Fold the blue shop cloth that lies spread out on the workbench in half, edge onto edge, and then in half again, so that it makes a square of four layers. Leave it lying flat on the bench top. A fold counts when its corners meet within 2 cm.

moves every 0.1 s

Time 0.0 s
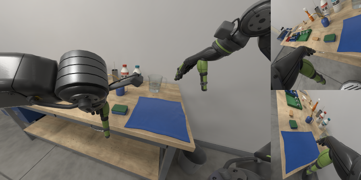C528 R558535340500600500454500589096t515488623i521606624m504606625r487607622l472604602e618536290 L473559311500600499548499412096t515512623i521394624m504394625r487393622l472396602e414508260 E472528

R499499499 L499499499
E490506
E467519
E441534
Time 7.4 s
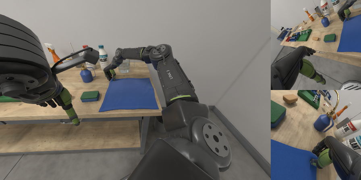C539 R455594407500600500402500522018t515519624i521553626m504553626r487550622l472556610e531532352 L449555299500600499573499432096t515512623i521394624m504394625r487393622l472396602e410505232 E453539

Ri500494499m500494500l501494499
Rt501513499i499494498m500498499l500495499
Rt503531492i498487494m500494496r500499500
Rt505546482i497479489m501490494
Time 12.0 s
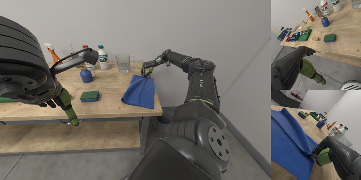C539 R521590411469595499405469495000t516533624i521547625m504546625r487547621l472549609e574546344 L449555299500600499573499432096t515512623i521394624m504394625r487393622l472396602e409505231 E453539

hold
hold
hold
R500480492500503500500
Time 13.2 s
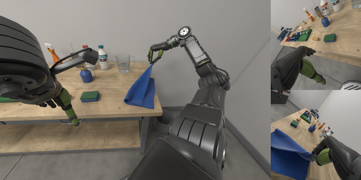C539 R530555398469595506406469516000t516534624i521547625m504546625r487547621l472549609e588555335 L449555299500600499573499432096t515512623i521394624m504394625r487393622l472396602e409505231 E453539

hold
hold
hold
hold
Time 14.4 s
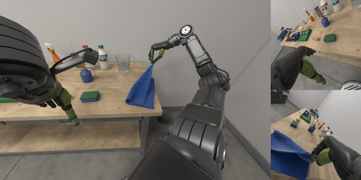C539 R530555397469595505406469517000t516534624i521547625m504546625r487547621l472549609e588555335 L449555299500600499573499432096t515512623i521394624m504394625r487393622l472396602e409505231 E453539

hold
hold
R501518505
R503537512
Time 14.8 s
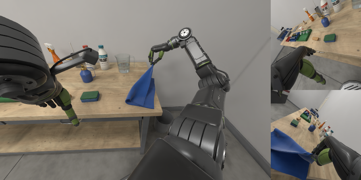C539 R531561399470595505406469516000t516534624i521547625m504546625r487547621l472549609e588556335 L449555299500600499573499432096t515512623i521394624m504394625r487393622l472396602e409505232 E453539

R505545517
R506543519
R508542521
R508539521
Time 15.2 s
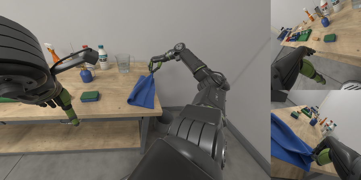C539 R534580408470595505406469516000t516534624i521547625m504546625r487547621l472549609e588558335 L449555299500600499573499432096t515512623i521394624m504394625r487393622l472396602e409505231 E453539

R505533514501501500500
R502526505
R501515500
hold
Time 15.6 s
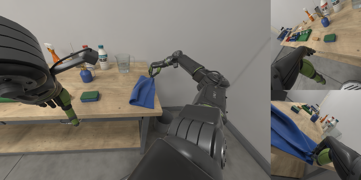C539 R535590411470595505406469516000t516534624i521547625m504546625r487547621l472549609e587557335 L449555299500600499573499432096t515512623i521394624m504394625r487393622l472396602e409505231 E453539

hold
hold
hold
R487484497
R474469494
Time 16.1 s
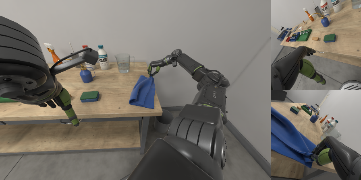C539 R531586410469595506406469517000t516534624i521547625m504546625r487547621l472549609e587557335 L449555299500600499573499432096t515512623i521394624m504394625r487393622l472396602e409505231 E453539

R465466491
R463473490
R460479489
R458484488
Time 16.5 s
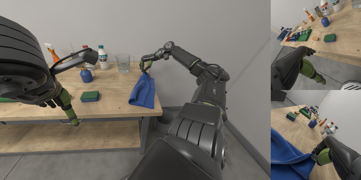C539 R517576407470595506406469516000t516534624i521547625m504546625r487547621l472549609e585550338 L449555299500600499573499432096t515512623i521394624m504394625r487393622l472396602e409505231 E453539

R456489487e491486506
R456492486500500500500e489488507
R456494485
R459495486
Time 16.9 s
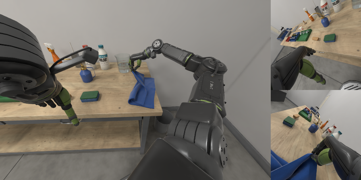C539 R498572402470595506406470516000t516534624i521547625m504546625r487547621l472549609e580544340 L449555299500600499573499432096t515512623i521394624m504394625r487393622l472396602e409505231 E453539

R475497490
hold
R501499499
hold
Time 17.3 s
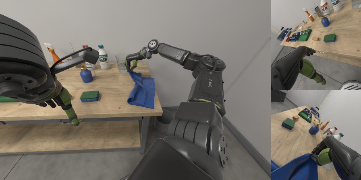C539 R491571400470595506406469516000t516534624i521547625m504546625r487547621l472549609e578541341 L449555299500600499573499432096t515512623i521394624m504394625r487393622l472396602e410505231 E453539

hold
hold
hold
hold
R498501498
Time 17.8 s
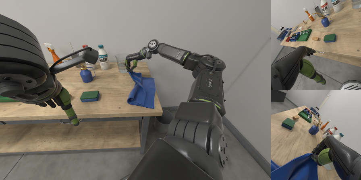C539 R491571400470595506406469516000t516534624i521547625m504546625r487547621l472549609e578541341 L449555299500600499573499432096t515512623i521394624m504394625r487393622l472396602e410505231 E453539

R488515499
R478532500
R476542500499500500500
R481541500
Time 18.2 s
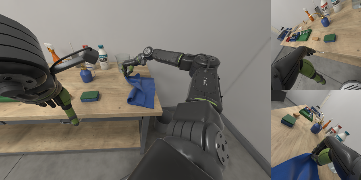C539 R484583401470595505406470516000t516534624i521547625m504546625r487547621l472549609e574540344 L449555299500600499573499432096t515512623i521394624m504394625r487393622l472396602e410505231 E453539

R490526499
hold
hold
hold
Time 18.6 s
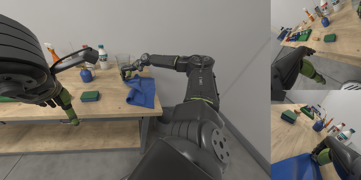C539 R481590401470595505406469516000t516534624i521547625m504546625r487547621l472549609e572541345 L449555299500600499573499432096t515512623i521394624m504394625r487393622l472396602e410505231 E453539

R500499499
hold
hold
hold
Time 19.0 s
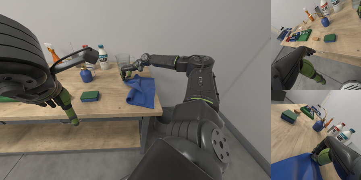C539 R481591401470595505406469516000t516534624i521547625m504546625r487547621l472549609e571541345 L449555299500600499573499432096t515512623i521394624m504394625r487393622l472396602e410505231 E453539

Rt504538480i497480489m501491494r500503501l500502501
Rt501519492i499498497m500506498r499512502l498510502
Rt499495500i500519501m500519501r499522501l499520501
Rt499485501i500523501m499529502r500523500l500521500
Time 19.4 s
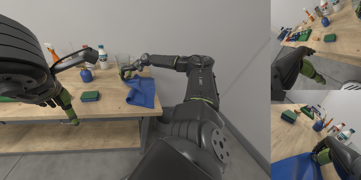C539 R481590401470595505406469516008t516535623i521558625m504559625r487563623l470563611e571541345 L449555299500600499573499432096t515512623i521394624m504394625r487393622l472396602e410505231 E453539

Rt499480502i499523500m499524500
Rt500487501m500511499r501508499l501509499
Rt500496500i500505500m500501499l501505499
hold
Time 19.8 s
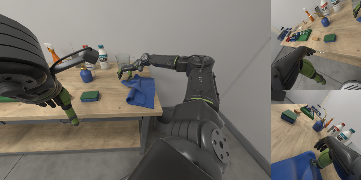C539 R481590401470595505406469516042t515519624i521576626m504575625r488574622l472576609e571541345 L449555299500600499573499432096t515512623i521394624m504394625r487393622l472396602e410505231 E453539

Ri500499500
Ri500499500
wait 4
R499494498
R497485499
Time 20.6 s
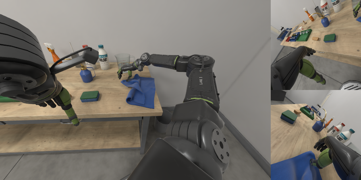C539 R481589401470595505406469516041t515519624i521575626m504575625r488575622l472577609e571541345 L449555299500600499573499432096t515512623i521394624m504394625r487393622l472396602e410505231 E453539

R498474494
R502464486
R505469485
R503483491
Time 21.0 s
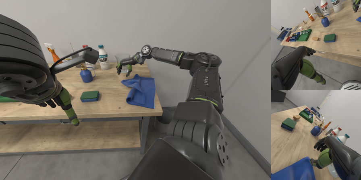C539 R482577397469595505406469517041t515519624i521575626m504575625r488575622l472577609e574539343 L449555299500600499573499432096t515512623i521394624m504394625r487393622l472396602e410505232 E453539

hold
hold
hold
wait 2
Rt500497501i500504501m500496498r500499500
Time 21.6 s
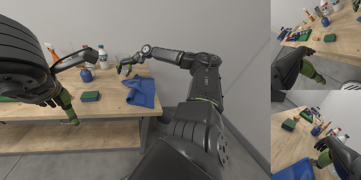C539 R482577397470595505406469517041t515519624i521575626m504575625r488575622l472577609e575538343 L449555299500600499573499432096t515512623i521394624m504394625r487393622l472396602e410505231 E453539

Rt500488502i498515502m500483487r500486494l501494499
Rt500477501i496524500m501470467r501470476l504476491
Rt500474498i495525497m502476458r502468457l507463470
Rt500481497i496516496m502488465r499482456l506471455
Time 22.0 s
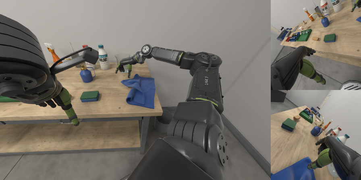C539 R482577397470595505406469517060t515497626i517598626m505546593r489545597l477551598e575538343 L449555299500600499573499432096t515512623i521394624m504394625r487393622l472396602e410505231 E453539

Rm501498482r501495471l502488462
Rm500500493r501500491l501499483
Rr501500498
Rm500500499r501500498l501500498
Rl500501497
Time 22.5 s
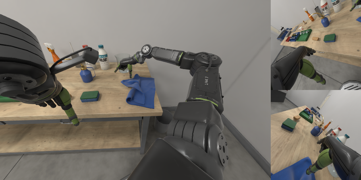C539 R482577397470595505406469517071t515488623i515604624m506544575r490540568l479538561e575538343 L449555299500600499573499432096t515512623i521394624m504394625r487393622l472396602e410505231 E453539

Rr500500498
Rr500500498
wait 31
R507494484501496497500t500513501i500492501
R514489469501492495500t500516501i500488501
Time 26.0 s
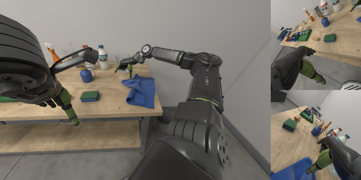C539 R483576394471596505405471514067t515491624i515601625m506544575r490540566l479539560e576539342 L449555299500600499573499432096t515512623i521394624m504394625r487393622l472396602e410505231 E453539

R518488463501490494500t500515501i500489500
R518491462500490494500t500512500
R517494462500490494500t500514500i500492499
R516497463500490493500t500513500i500488500
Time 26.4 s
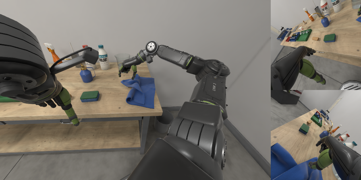C539 R490573379479598502402479500041t515510624i515589625m506544574r490540566l479539560e583546339 L449555299500600499573499432096t515512623i521394624m504394625r487393622l472396602e409505232 E453539

R516499463500490493500t500511500i500487500
R517501462500490494500t500509500i500488500
R516504462500490494500t500501500i500496500
R516507462500490493500t501516496i502482496m500500498r500501498l500500498
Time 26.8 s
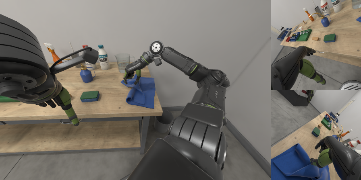C539 R497574363487599500402487486022t515521624i515574625m506544574r490540566l479539560e587556336 L449555299500600499573499432096t515512623i521394624m504394625r487393622l472396602e409505232 E453539

R515510463501490493500t500502500i500496500m500499500r500501500l500499500e505518494
R514514465500490494500t501514497i501485497m500500499r500500499l500500499e505518493
R513521469500490494500t500495501i499505501m500500501r500500501l500500501e507518491
R511524475500491494500i499504501e506516492
